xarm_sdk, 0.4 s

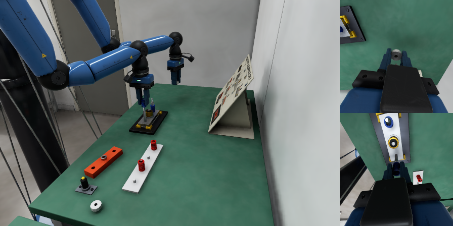R 371 74 132, 0 0 -100, 98 -22 0, 22. L 503 348 131, 0 0 -100, 50 87 0, 29. Base. Camera 556 -762 512, -7 88 -46, 100 7 -3
right.set_servo_cartesian([370.7, 73.6, 132.4, -180.0, -0.2, 77.5])
right.set_gripper_position(195)
left.set_servo_cartesian([503.2, 348.1, 131.2, 179.9, -0.1, 150.3])
left.set_gripper_position(261)
base.move(0.0, 0.0, 0.0)

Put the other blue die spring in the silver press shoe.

right.set_servo_cartesian([371.3, 71.8, 110.7, -180.0, -0.1, 77.5])
right.set_gripper_position(0)
left.set_servo_cartesian([503.1, 348.0, 131.3, 179.9, -0.1, 150.3])
left.set_gripper_position(0)
base.move(-0.1, -0.1, 0.0)
